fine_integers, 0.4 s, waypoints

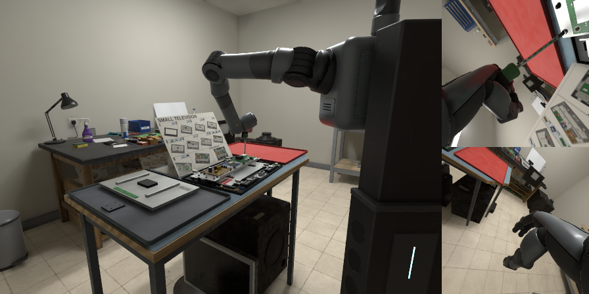R 469 -516 184, 0 0 -100, 84 55 0, 63, tips 16 7 123, 27 86 125, 6 86 125, -16 86 121. L 655 378 176, 77 62 -15, -59 78 19, 0, tips 23 -35 95, 24 -40 69, 6 -38 65, -13 -37 59. Base. Camera -683 454 370, 98 1 -22, 1 -100 -1
46927,-51607,18368,14978,27605,19,6253,1649,710,12344,2714,8605,12471,560,8620,12481,-1608,8596,12118,65454,37771,17552,-4247,17164,6353,0,2259,-3506,9466,2445,-4045,6865,560,-3822,6497,-1299,-3718,5920,0,0,0

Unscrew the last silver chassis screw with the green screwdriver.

46957,-51613,18349,14985,27606,9,6200,1667,770,12342,2730,8535,12470,560,8677,12457,-1634,8596,12115,63142,40057,17523,-8341,16226,9718,0,2267,-3610,9368,2441,-4089,6615,560,-4000,5972,-1299,-3832,5781,-2,9,0
